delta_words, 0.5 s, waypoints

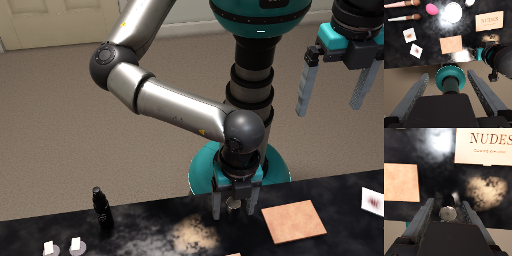R 77 661 418, 0 100 0, -99 0 -16, 58. L 214 406 451, 0 100 0, -99 0 -16, 80. Camera 691, -1 71 70, 100 1 0

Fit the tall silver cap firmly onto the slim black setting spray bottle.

R right 0 close 58
